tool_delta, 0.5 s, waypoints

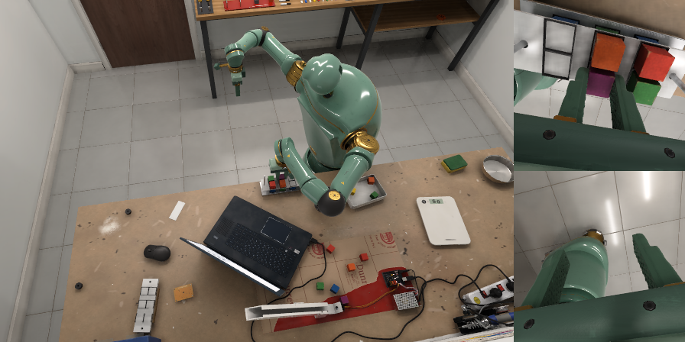R -98 1124 1184, 0 100 0, -17 0 99, 68. L 111 1207 722, 0 100 -1, -99 0 -16, 24. Base. Camera 2036, 0 85 53, 100 0 0

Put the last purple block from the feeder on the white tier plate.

R500500500 L499500503500500500514 B500500500
